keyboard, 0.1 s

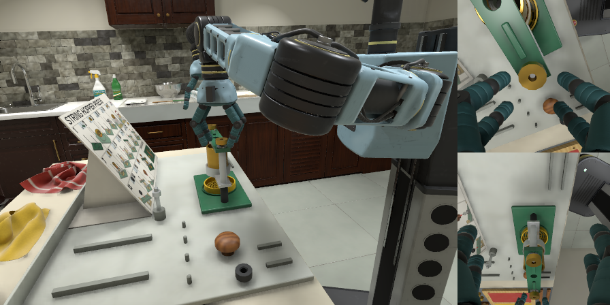R -78 136 853, 5 97 -25, 98 0 21, 112, tips 18 -66 131, 19 66 131, -19 66 131, -19 -66 131. L -29 175 585, 0 100 0, 96 0 -27, 47, tips 19 32 131, 19 -32 131, -19 -31 131, -19 31 131. Base. Camera 377, -1 34 94, 100 4 0

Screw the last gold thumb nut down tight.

L> d2 w1 q9 x1
